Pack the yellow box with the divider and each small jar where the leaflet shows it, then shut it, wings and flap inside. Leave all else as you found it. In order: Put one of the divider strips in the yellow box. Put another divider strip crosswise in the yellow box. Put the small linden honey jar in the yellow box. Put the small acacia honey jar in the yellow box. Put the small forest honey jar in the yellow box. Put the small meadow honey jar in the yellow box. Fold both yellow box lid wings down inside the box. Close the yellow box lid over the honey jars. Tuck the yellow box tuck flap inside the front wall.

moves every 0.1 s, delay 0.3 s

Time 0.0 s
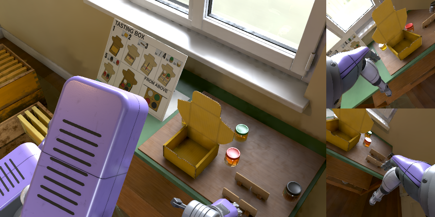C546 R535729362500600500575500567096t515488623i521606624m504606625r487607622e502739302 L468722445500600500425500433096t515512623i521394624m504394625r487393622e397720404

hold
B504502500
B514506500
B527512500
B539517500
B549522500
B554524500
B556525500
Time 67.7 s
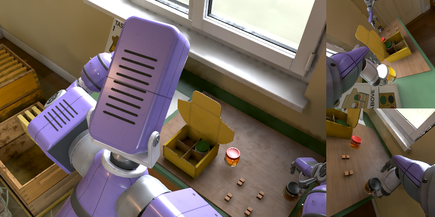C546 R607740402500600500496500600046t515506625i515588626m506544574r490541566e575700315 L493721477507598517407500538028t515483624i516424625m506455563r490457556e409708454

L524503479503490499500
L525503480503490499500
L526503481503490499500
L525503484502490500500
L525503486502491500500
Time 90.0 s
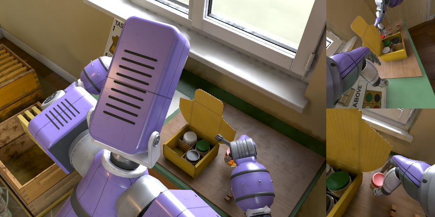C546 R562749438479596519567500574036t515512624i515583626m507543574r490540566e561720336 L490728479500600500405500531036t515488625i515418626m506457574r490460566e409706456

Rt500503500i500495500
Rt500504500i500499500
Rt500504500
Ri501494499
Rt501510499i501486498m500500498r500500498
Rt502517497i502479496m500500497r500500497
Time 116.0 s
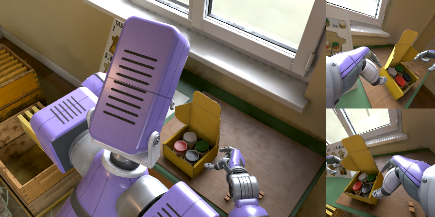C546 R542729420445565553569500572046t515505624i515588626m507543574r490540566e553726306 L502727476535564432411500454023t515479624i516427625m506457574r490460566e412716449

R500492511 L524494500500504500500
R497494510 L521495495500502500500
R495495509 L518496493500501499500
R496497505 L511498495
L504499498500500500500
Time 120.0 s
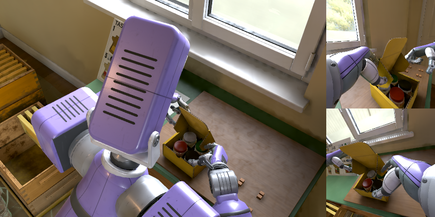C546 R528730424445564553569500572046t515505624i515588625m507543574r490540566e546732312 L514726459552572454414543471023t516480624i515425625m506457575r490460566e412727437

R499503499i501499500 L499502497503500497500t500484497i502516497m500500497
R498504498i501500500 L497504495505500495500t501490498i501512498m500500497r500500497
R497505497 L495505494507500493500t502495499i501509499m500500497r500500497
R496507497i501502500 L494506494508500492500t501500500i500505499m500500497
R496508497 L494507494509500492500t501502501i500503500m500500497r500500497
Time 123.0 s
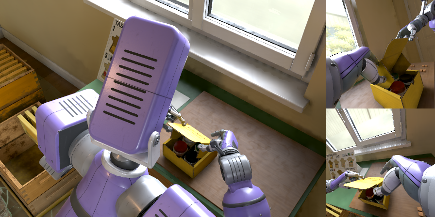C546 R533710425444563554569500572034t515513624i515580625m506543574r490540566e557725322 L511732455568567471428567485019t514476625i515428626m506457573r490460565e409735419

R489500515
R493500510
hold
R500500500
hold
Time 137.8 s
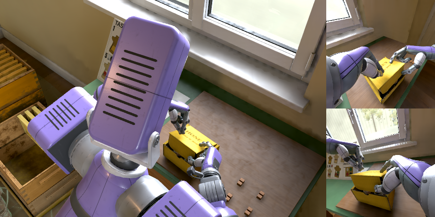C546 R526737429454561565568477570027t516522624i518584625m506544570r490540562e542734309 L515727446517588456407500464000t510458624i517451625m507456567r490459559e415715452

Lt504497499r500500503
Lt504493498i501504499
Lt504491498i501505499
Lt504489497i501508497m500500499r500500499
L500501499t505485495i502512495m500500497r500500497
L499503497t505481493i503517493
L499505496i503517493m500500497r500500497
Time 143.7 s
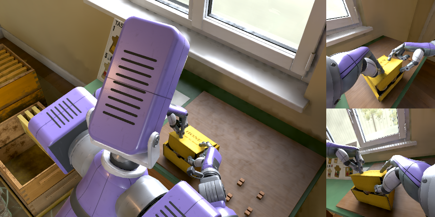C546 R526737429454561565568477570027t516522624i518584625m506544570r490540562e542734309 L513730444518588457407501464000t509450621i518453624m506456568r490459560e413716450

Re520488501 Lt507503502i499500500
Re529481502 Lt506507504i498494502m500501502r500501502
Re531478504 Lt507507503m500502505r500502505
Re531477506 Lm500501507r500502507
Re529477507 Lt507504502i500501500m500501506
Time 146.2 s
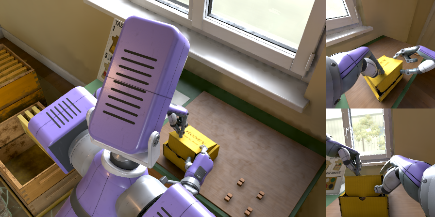C546 R525735427502553585575443534025t515521624i516578625m506544570r490540562e546732315 L514730444517588456407500464000t508450621i518457623m506455564r490457556e413716450

R502502498499514510500t499496499
R502503498498514511500t498493499
R501503499498514511500t498492499
R501503499498514511500t498494499
R501502500499510512500t499499499e484505512
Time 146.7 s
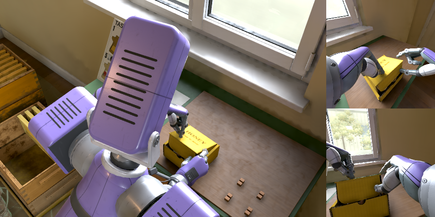C546 R526735425519555581586451512026t515521624i516578625m506544570r490540562e533740321 L514730444517588456407500464000t508450621i518457623m506455564r490457556e413716450

R502503500500505515500t501505500
R503502500500502516500
R503503499500501516500t502506501
R503503500500501515500t502508501
R503503500501501515500t503508501
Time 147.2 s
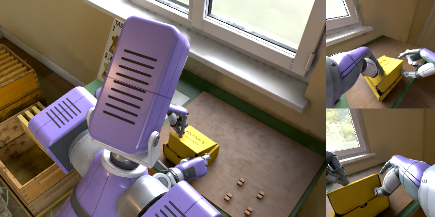C546 R527737424519562576596474498030t514516623i516578625m506544570r490540562e525742326 L514730445517588456407500464000t508450621i518457623m506455564r490457556e413716450

R504503500501501515500t503510500
R504503500500500514500t503509499e502500500
R503504501500500513500t502507498
R503504501500501512500t502503498
R503504501500501512500t501498498
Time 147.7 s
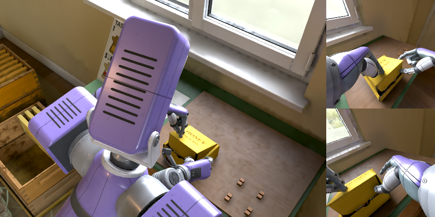C546 R528739424502564577600502496025t515521625i516578625m506544570r490540562e523743325 L514730444517588456407500464000t508450621i518457623m506455564r490457556e413716450

R503504501500501511500t500495498
R503502501501500507500t499493499
Rt499494500
Rt501501501
Rt502505502
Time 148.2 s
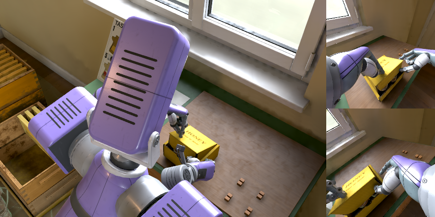C546 R528741425489563577597523495028t516518623i516578625m506544570r490540562e522743325 L514730444517588456407500464000t508450621i518457623m506455564r490457556e413716450

Rt502505502i503497500
R500501500t501505501i503496501
Rt501507500i503496501
Rt501508500i503496501
Rt501509499i502494500
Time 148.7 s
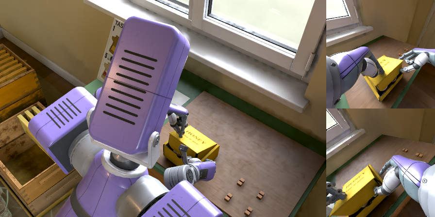C546 R529740425488562578597524496028t515517624i518577625m506544570r490540562e523743324 L514730444517588456407500464000t508450621i518457623m506455564r490457556e413716450

Rt501508498i501493500
Rt501505498i500493499
Rt501502498i500493499
Rt500498499
Rt500496500
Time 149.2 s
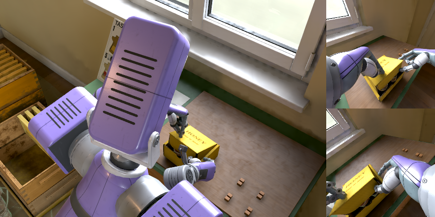C546 R528741425488562577597524496019t515522624i521569626m506544570r490540562e523743324 L514730444517588456407500464000t508450621i518457623m506455564r490457556e413716450

Rt500496501
Rt501500501
R500500501t502504501
Rt503507501
R500501501t503507501
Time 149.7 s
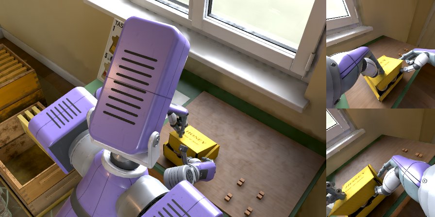C546 R529741424488562577597524496021t514518623i521563625m506544570r490540562e523743324 L514730444517588456407500464000t508450621i518457623m506455564r490457556e413716451

R500503501
R499503501t502502500
R499502502t500497500
Rt499493500
Rt499489499
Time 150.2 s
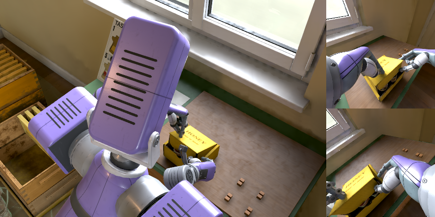C546 R528741425488562578597524496017t516522625i521563625m506544570r490540562e522743324 L514730444517588456407500464000t508449621i518457622m506455564r490457556e413716451

Rt499489499
Li502512494
Rt501501500
Rt502510500
Rt503513500
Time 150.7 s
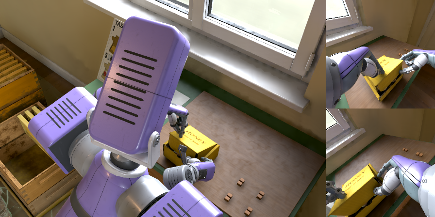C546 R528741425488562577597524496028t514510624i521563625m506544570r490540562e522743325 L514729445517588456407500464000t508449621i518457622m506455564r490457556e413716451

R500500500t503514499
R500501500t503514499
Rt503514499
R500500501
R500500501t502507499
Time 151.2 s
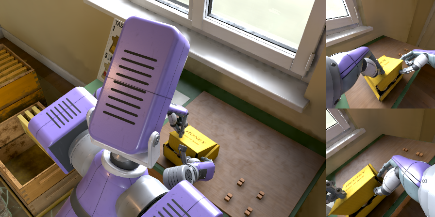C546 R528741425488562577597524496021t515518624i521563625m506544570r490540562e522743325 L514729445517588456407500464000t508449621i519457622m506455564r490457556e413716451

Rt501499500i500501500
Rt499493500
Rt499489500
Rt499488500i499500500
Ri500499500
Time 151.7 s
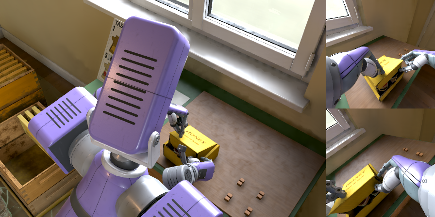C546 R528741425488562577597524496015t516524624i521564625m506544570r490540562e522743325 L514729445517588456407500464000t508449621i519458622m506455564r490457556e413716451

Rt501498500
Rt502505501
Rt502507501
Rt502508501
R499500501t502510500i500499500
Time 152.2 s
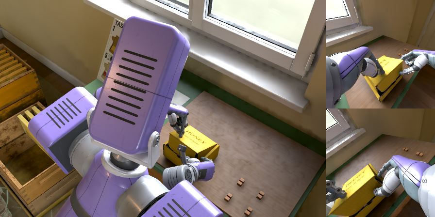C546 R528741425488562577597524496027t514512624i521564625m506544570r490540562e522743325 L514729445517588456407500464000t508449621i519458622m506455564r490457556e413716451

Rt503512500e502499503
Rt503513499i500498500
Ri499496499
Rt501505498
Rt500499498i499495498
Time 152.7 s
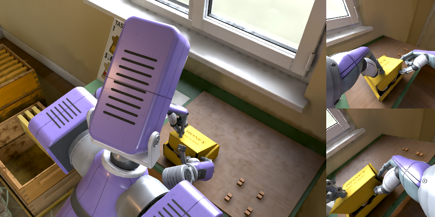C546 R527741425488562577597524496019t515520625i521564626m506544570r490540562e522743325 L514729445517588456407500464000t508449621i519458622m506455564r490457556e413716451

hold
hold
hold
hold
hold
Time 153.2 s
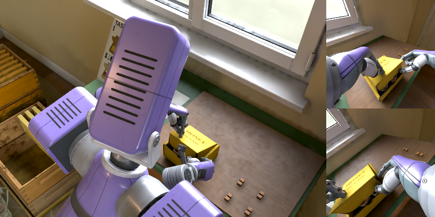C546 R528741425488562577597524496017t515521623i520563625m506544570r490540562e522743325 L514729445517588456407500464000t508449621i519458622m506455564r490457556e413716451

R499500501
R499500502
hold
R499500502
Rt501498501i502501501
Rt501501501i502500501
Rt502503501
R499500502i501498500
Rt502503501i501497500
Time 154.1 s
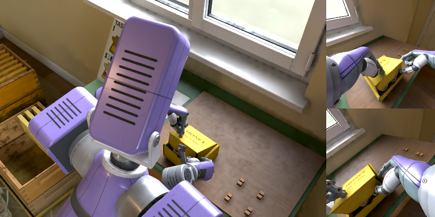C546 R528741425488562577597524496020t514520624i521564626m506544570r490540562e522743325 L514729445517588456407500464000t508449621i519458622m506455564r490457556e413716451

R499501500t501500501i500496499
R499501498 L500501500
R498502497
R496503496t500497498i498499499
R496503496t500495498i498500499 L500500500
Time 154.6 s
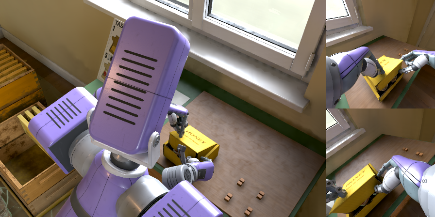C546 R527741425488562578597524496019t515520625i522564626m506544570r490540562e522743325 L514729445517588456407500464000t508449621i519458622m506455563r490457556e413716451

R496503497t500495498
Rt499495498
R498501501t500499500i500499500
Rt500504501i500498500
R498501502
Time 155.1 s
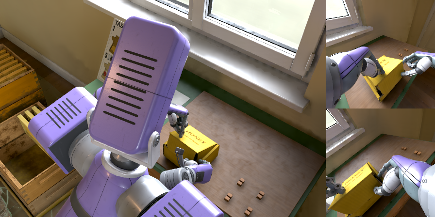C546 R526742423488562578597524496024t515515623i520564625m506544570r490540562e521743323 L514729445517588456407500464000t508449621i519458622m506455563r490457556e413716451

hold
hold
Rt500504500i501498500
Rt501506500i502496500
Rt501508500i502495500
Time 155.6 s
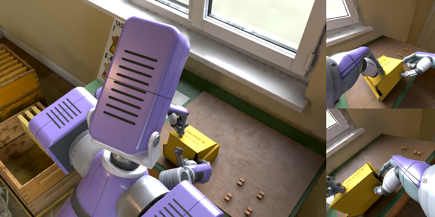C546 R525742423488562578597524496022t515517624i520565625m506544570r490540562e521744323 L514729444517588456407500464000t508449621i519458622m506455563r490457556e413716451

Ri501494499
R498501503t500505500i500493498
Rt499501500i498494498
R497500503
hold
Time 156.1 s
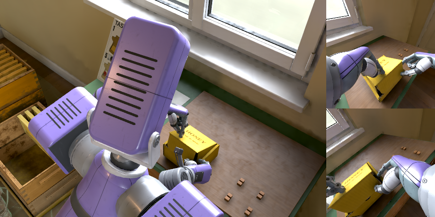C546 R525742423488562577597524495017t515522624i522564626m506544570r490540562e520744323 L514729444517588456407500464000t508449621i519458622m506455563r490457556e413716451

hold
hold
L496495503
L492490506
L488492510
L486497512
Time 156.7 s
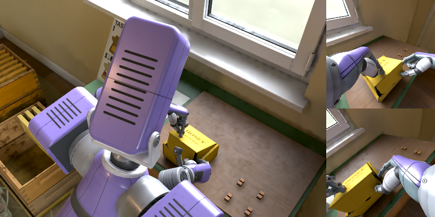C546 R525742424488562578597524495017t514522624i521564626m506544570r490540562e520744324 L513729445517588456407500464000t508449621i519458622m506455563r490457556e413715451

L484500515
L483501517
L483504516e486496495
L485509515
L489516510
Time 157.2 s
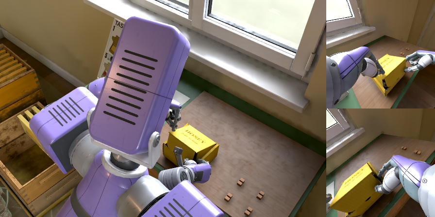C546 R525742424488562578597524496017t514522624i521564626m506544570r490540562e520744324 L506727451518588456407500464000t508449621i519458622m506455563r490457556e406711451

L492522507
L495525504
L498525502
L500523501
L500521500
